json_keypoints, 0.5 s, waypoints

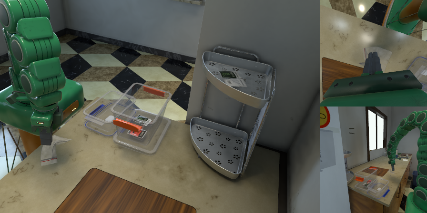R 369 -273 109, -12 -7 -99, -47 88 0, 1. Camera 869 -685 669, -27 77 -58, 92 38 7
{"arm": {"points": [383.1, -265.2, 228.2, 373.7, -282.8, 109.4, 363.9, -264.1, 109.3]}}

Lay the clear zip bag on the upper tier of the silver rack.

{"arm": {"points": [423.0, -174.4, 381.0, 429.2, -193.2, 262.3, 414.3, -179.8, 261.1]}}
